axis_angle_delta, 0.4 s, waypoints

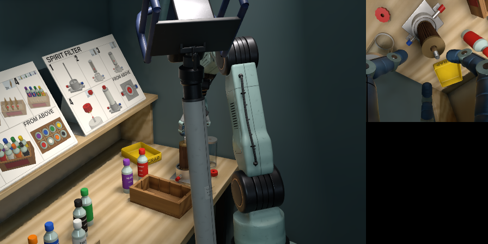R 467 -90 197, 16 14 -98, 63 75 21, 64, tips 0 -40 147, 35 20 147, -35 20 147. Base. Camera -851 728 871, 79 -47 -38, -52 -86 -1

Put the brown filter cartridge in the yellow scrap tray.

position: -0.4 2.0 -3.0; rotation: 0.20 -0.04 -0.98 15.6; gripper: 6.4; thumb: 0.0 0.0 0.0; index: 0.0 0.1 0.0; middle: 0.0 0.0 0.0
base: 0.0 0.0 0.0
